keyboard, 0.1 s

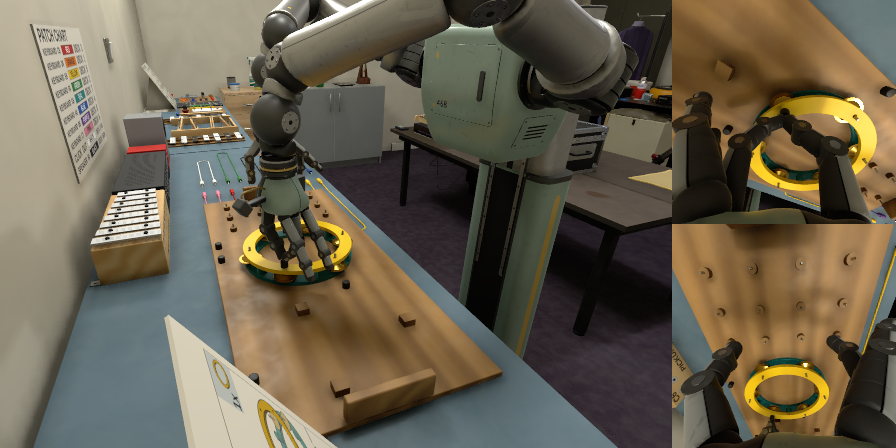R -145 301 904, 0 100 0, 93 0 35, 100, tips 0 -60 145, 23 100 131, 0 58 147, -23 103 129. L -93 347 606, 0 100 0, -77 0 64, 0, tips 0 6 144, 23 -84 142, 0 -4 146, -23 -84 142. Base. Camera 1239, 0 43 90, 100 0 0

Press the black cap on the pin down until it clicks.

L> f1 index 0 1 0 ring 0 1 0
